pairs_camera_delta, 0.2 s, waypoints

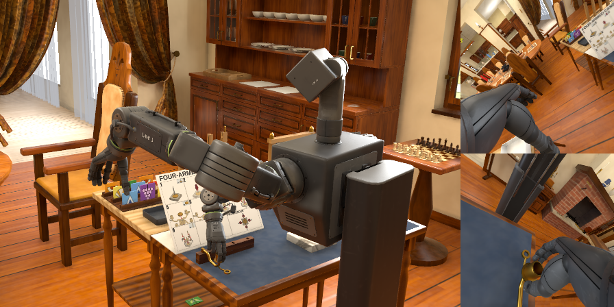R -37 348 1824, -3 96 28, 21 28 -94, 37, tips 12 14 105, 20 64 106, 6 65 106, -8 34 55, -18 33 50. L -276 78 1275, -2 96 28, 71 22 -67, 81, tips 13 10 103, 18 -89 104, 3 -90 105, -11 -90 102, -24 -88 86. Base. Camera 918, 3 -96 -28

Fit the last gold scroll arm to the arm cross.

R: position x=+0 y=+0 z=+1 rotation rx=+0.1 ry=+0.0 rz=+0.0 thumb thumb_x=+0 thumb_y=+0 thumb_z=+0 index index_x=+0 index_y=+0 index_z=+0 ring ring_x=+0 ring_y=+0 ring_z=+0 little little_x=+0 little_y=+0 little_z=+0 | L: position x=+0 y=+0 z=+0 | base forward=+0 left=+0 turn_left=+0.0
